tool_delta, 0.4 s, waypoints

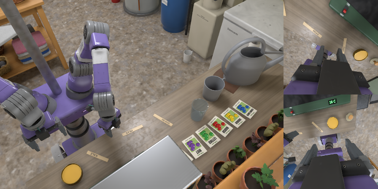R -367 710 347, 0 100 0, -82 0 -57, 94. L -168 861 461, 0 100 0, -54 0 -84, 44. Camera 1029, -4 79 61, 100 4 0

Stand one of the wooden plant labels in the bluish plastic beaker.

R500500500 L508588622499500481500
